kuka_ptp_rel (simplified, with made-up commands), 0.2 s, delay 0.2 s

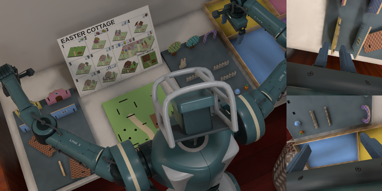R joints 109 70 -97 91 -83 101 -68, 450 -420 246, 0 0 -100, 100 0 0, 110. L joints 92 41 -97 32 -84 88 -100, 589 489 141, 0 0 -100, -100 0 0, 24. Torso joints 379. Base. Camera -360 291 1614, 45 -16 -88, -41 -91 -4

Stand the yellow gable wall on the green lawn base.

L: PTP_REL {A1 -2.63, A2 -0.69, A3 0.24, A4 -1.08, A5 0.29, A6 -2.35, A7 -0.42}
